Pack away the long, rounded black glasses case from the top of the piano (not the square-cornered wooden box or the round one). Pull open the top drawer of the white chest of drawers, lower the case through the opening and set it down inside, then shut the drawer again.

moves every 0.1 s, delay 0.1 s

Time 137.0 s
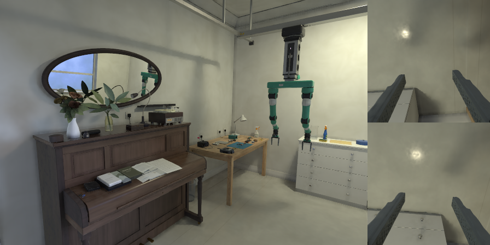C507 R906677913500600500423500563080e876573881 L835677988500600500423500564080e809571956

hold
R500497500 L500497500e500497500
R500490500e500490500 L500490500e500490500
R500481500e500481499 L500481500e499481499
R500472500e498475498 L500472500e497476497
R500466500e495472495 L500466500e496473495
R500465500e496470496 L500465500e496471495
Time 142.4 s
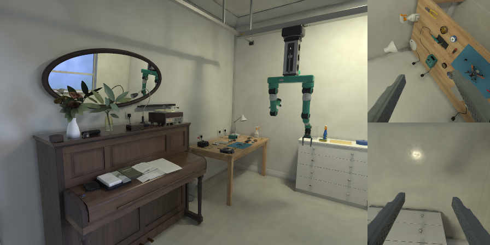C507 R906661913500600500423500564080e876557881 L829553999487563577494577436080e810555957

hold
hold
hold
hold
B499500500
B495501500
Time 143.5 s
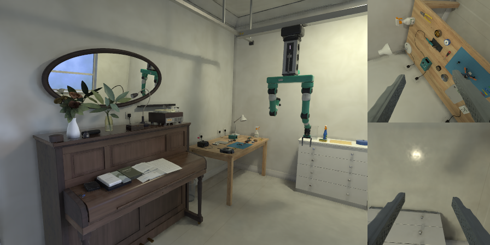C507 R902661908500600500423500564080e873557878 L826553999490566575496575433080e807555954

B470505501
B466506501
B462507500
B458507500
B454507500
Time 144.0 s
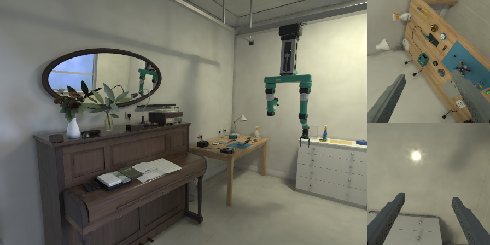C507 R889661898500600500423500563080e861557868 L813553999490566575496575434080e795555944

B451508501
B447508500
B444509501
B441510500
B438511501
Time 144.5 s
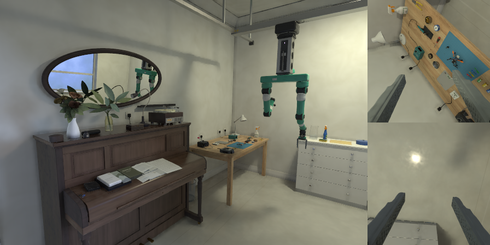C507 R870661881500600500423500563080e842557851 L794553999490566574496575433080e776555927

B435511500
B432511501
B430511500
B428511501
B426512501
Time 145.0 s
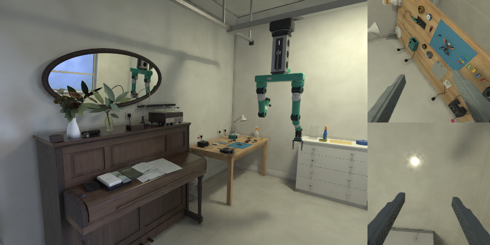C507 R845661859500600500422500563080e818557829 L768553980490566574496575433080e751555905

B424512501
B422513500
B421513500
B420513501
B419513501
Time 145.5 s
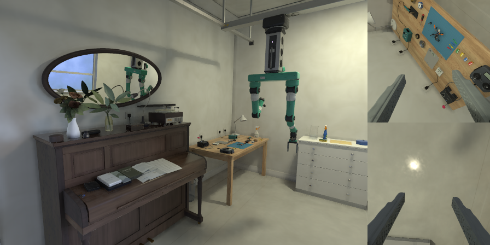C507 R816661833500600500422500563080e789557804 L739553955490566574497575433080e723555880

B418513501
B418514501
B418514501
B417514500
B417513500
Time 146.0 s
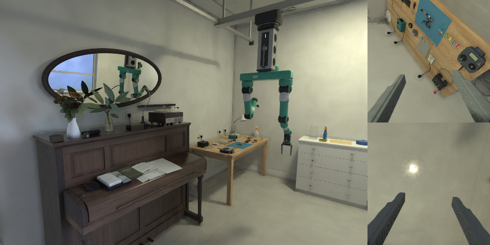C507 R785661806500600500422500563080e759557777 L708553927489566574497575433080e692555852

B418513501
B419513501
B420513501
B420513500
B422513501
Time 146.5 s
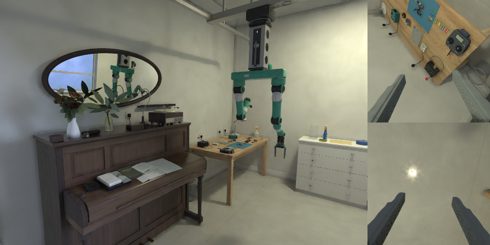C507 R758661781500600500422500563080e728557750 L680553902489566574497575433080e661555825

B423513501
B425512501
B427512500
B430512500
B432511501
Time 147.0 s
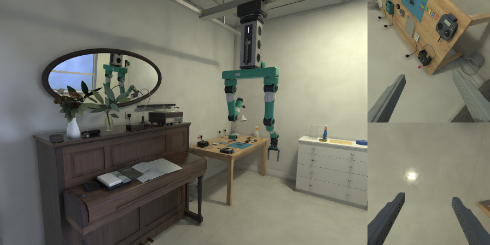C507 R726661753500600500422500562080e700557724 L649553874489566574497575433080e633555799

B434511501
B437510501
B440510500
B443509500
B446509500
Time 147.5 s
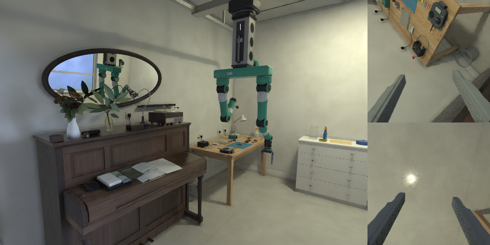C507 R703661732500600500422500562080e676557702 L625553853489566574497575433080e608555777

B449508501
B453508501
B457507500
B461507500
B465506500
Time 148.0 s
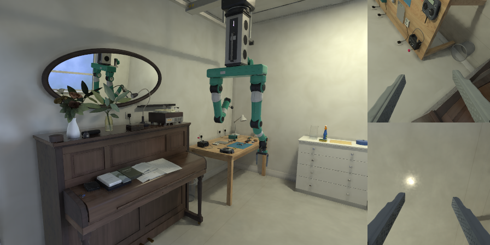C507 R685661716500600500422500562080e657557686 L607553837489566574497575433080e590555760

B468505501
B472504500
B476503500
B481503500
B486503500
